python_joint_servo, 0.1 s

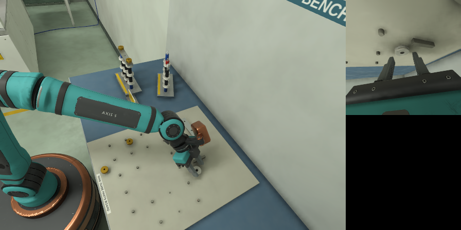R joints 37 7 104 -31 39 50, 629 -522 40, 24 -58 -78, 93 38 0, 46. Base. Camera 304 -654 701, 48 45 -75, 76 -64 10
arm.servo_j([0.650, 0.117, 1.809, -0.536, 0.677, 0.866])
arm.gripper.move(0.046)
base.move(0.000, 0.000, 0.000)

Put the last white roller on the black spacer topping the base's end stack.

arm.servo_j([0.650, 0.122, 1.829, -0.553, 0.656, 0.888])
